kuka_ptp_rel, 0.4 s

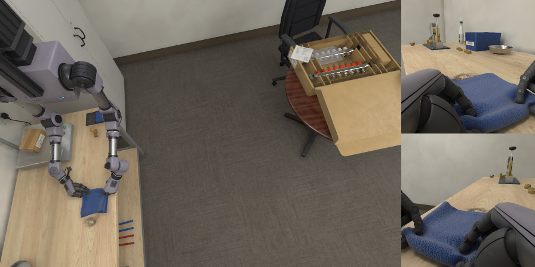R joints -5 -7 80 55 -40 -34, 431 -51 17, 8 64 -77, 97 13 20, 3, tips 15 35 125, 22 61 126, 5 44 75, -11 40 66, -27 38 60. L joints -4 -5 80 57 -41 -34, 433 68 17, 7 -64 -77, -97 13 -20, 6, tips 16 -32 125, 22 -62 125, 5 -43 74, -11 -40 66, -27 -37 60. Torso joints 719. Base. Camera 776 785 1386, -45 -5 -89, 7 99 -9

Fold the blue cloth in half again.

R: PTP_REL {A1 0.18, A2 0.48, A3 -0.75, A4 3.75, A5 1.30, A6 -4.35}
R: GRIP(0.0)
R: SET_thumb({thumb_x -0.5, thumb_y 5.2, thumb_z 0.1})
R: SET_index({index_x -1.4, index_y -7.3, index_z -1.2})
L: PTP_REL {A1 0.07, A2 0.37, A3 -0.58, A4 3.50, A5 1.41, A6 -4.50}
L: GRIP(0.0)
L: SET_thumb({thumb_x 0.2, thumb_y -6.5, thumb_z 0.5})
L: SET_index({index_x -0.3, index_y 5.2, index_z 0.5})
